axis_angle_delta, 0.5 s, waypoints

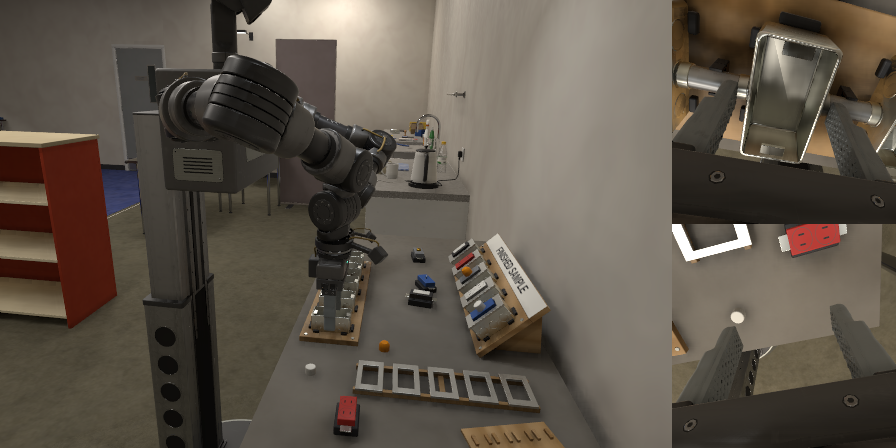R 387 -364 207, 0 0 -100, 2 -100 0, 70. L 340 134 61, 1 0 -100, 1 -100 0, 70. Base. Camera 500 -1132 619, -14 95 -29, 99 15 2

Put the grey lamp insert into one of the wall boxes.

right position: 0.0 0.0 0.0
left position: 1.0 1.7 3.0; rotation: 0.01 0.01 -1.00 5.5; gripper: 5.1
base: 0.0 0.0 0.0
